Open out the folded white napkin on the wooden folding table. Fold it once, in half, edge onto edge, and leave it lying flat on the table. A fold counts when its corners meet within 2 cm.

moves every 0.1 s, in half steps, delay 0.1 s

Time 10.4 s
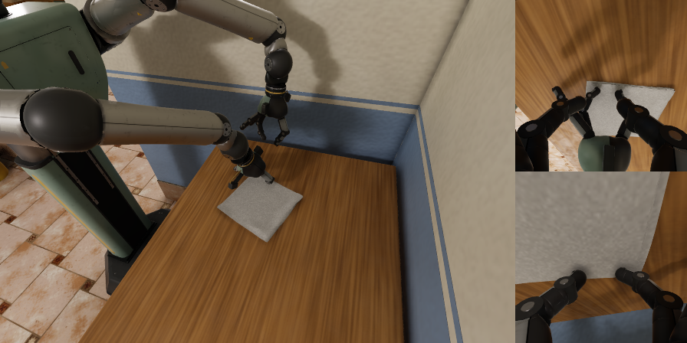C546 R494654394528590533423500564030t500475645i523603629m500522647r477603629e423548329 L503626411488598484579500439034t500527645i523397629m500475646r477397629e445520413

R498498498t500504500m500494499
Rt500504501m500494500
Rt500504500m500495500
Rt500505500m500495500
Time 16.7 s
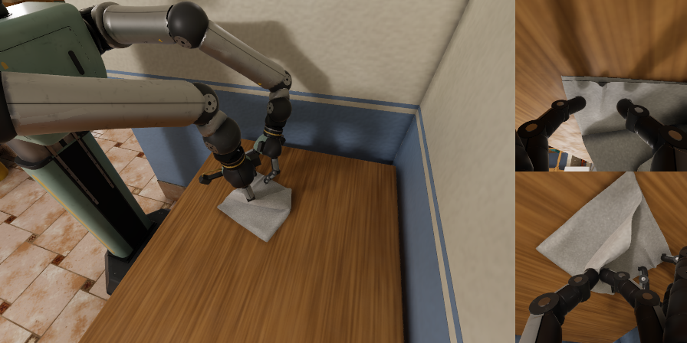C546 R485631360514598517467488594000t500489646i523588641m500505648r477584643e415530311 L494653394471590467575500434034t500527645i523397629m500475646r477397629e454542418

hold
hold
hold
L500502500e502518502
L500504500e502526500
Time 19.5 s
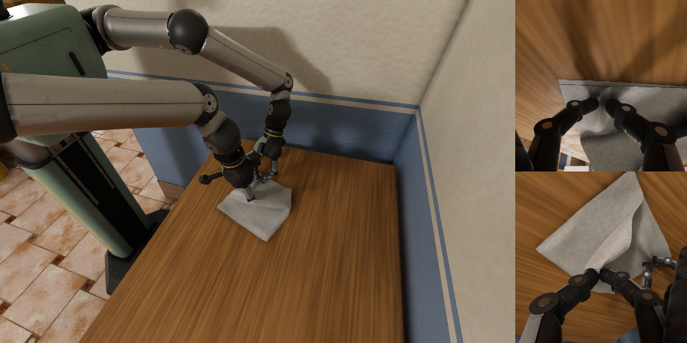C546 R485632360514598517467488594000t500489646i523588641m500505648r477584643e415530311 L494654394471590467576500435004t500512645i523397629m500491647r477397629e454545417

Lt500495500m500505500
Lt500494500m500506500
Lt500493499m500507499
L496500501t500494497i500501501m500509496r500501501
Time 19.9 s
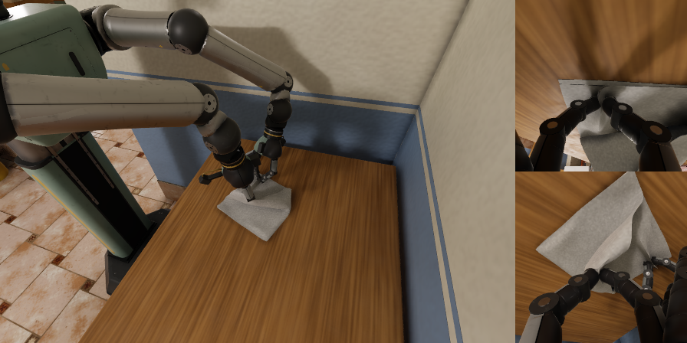C546 R485631360514598517467488594000t500489646i523588641m500505648r477584643e415530311 L494654394472590467576500435000t500510646i523397629m500493649r477397629e454545417

Lt500488494i500505504m500517491r500505504
Lt500483492i500506505m500524487r500506505
Li500506505m500525487r500506505
Lt500483492i500506505r500506505
Li500506505r500506505
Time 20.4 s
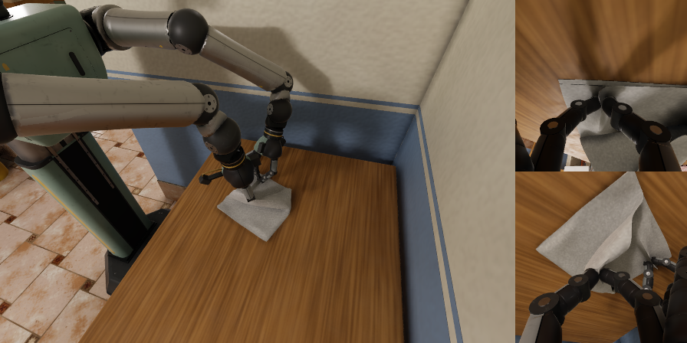C546 R485632360514598517467488594000t500489646i523588641m500505648r477584643e415530311 L494654394472590467576500435000t500510646i523402633m500493648r477403633e454545417

Li500507505r500507505
Li500507504r500507504
Li500505503r500505503
Li500506503r500506503
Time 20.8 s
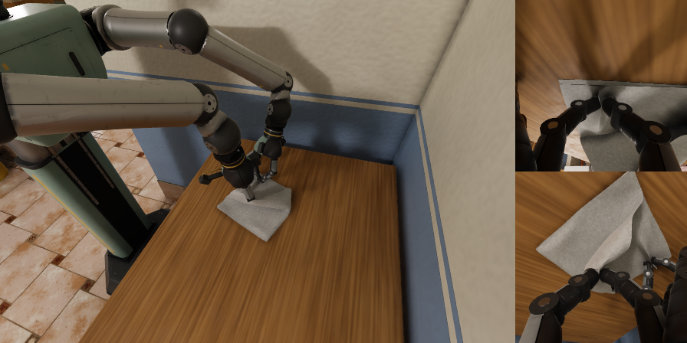C546 R485632360514598517467488594000t500489646i523588641m500505648r477584643e415530311 L494654394472590467576500435000t500510646i523412640m500493648r477412640e454545417

Li500507504r500507504
hold
Li500506503r500505503
R498496498500502500500 L496498499
R494490493500510500500 L496490499
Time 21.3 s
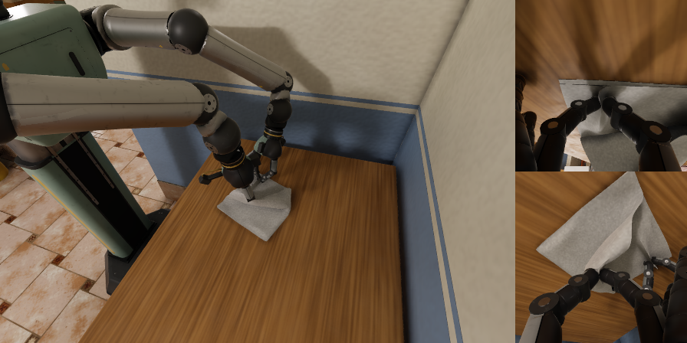C546 R485631360514598517467488594000t500489646i523588641m500505648r477584643e415530311 L494654394471590467576500435000t500510646i523415642m500493648r477419644e454545417

R493480485502520498500 L497478496500500498500i500505503r500501500
R489472478502528498500 L497466496501498496500t500484493i500505502m500522489
R489466474502534498500 L495456495501498496500t500488495m500517492
R490460469504540497500 L495446497501496494500t500490496i500502500m500514494r500501500
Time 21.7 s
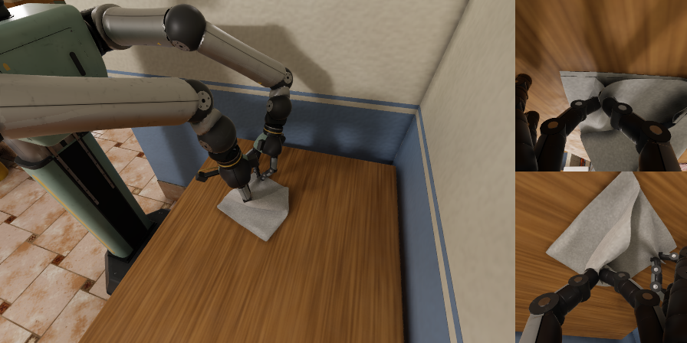C546 R484628357517597516480488597000t500489646i523588641m500505648r477584643e412529307 L494650394473590467576499435000t500510646i523420645m500493648r477421645e452541415

R496456468505546495500 L502440502502494491500i500499499
R501458467505546495500 L514434507504494489500i500498499r500499500
R511460465505546495500e487488486 L527432513503492487500i500498499
R521460465507546494500 L542430518505490485500r500499499
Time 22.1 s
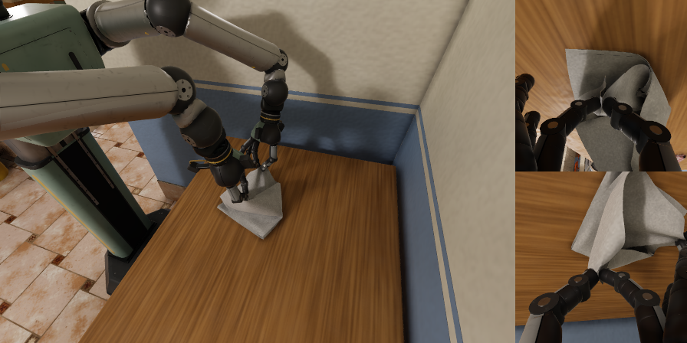C546 R484619349524596512512485598000t500489646i523588641m500505648r477584643e407526300 L495637394480592468578495438000t500510646i523422644m500493648r477421645e447531410

R529462463507544494500 L553430520505488483500i500498500
R535464462509542492500 L559430521504488481500i500499500
R539464463509542492500 L561432520504488481500r500499500
R539466463509540492500 L563432520504486481500
